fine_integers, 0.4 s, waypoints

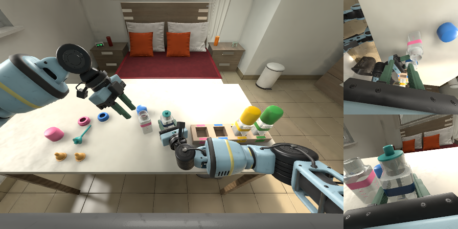R 560 28 53, 91 37 -17, 37 -93 0, 51. L 503 156 181, -9 -47 -88, 98 -19 0, 34. Base. Head 0 49. Camera 200 0 507, 66 0 -75, 0 -100 0
55989,2807,5252,-21937,-4253,-18431,5117,50256,15600,18063,21380,17624,-5452,3369,0,0,0,9,8485

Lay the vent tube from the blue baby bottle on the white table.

55988,2802,5255,-21931,-4259,-18430,4018,54238,3386,17346,20159,16634,-7154,4069,-9,-7,0,14,8484
